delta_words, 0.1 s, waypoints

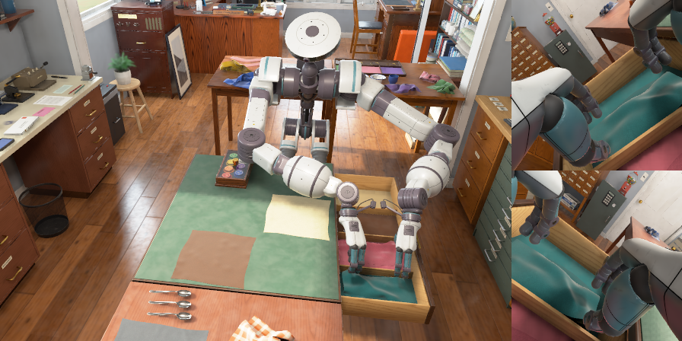R 353 1080 1031, -3 98 -20, -1 -21 -98, 42, tips 21 27 154, 30 89 155, 6 89 155. L 514 1079 1012, -3 98 -21, 25 21 95, 42, tips 21 -26 153, 30 -89 155, 6 -89 155. Base. Camera 1849, 0 55 84, 100 0 0

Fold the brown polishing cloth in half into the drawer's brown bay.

R left 3 up 31 near 7 tipnear 2 open 8t500496500i500504499m500504500 L right 1 up 30 near 6 tipnear 2 open 8t500504500i500496500m500496500 B500500500
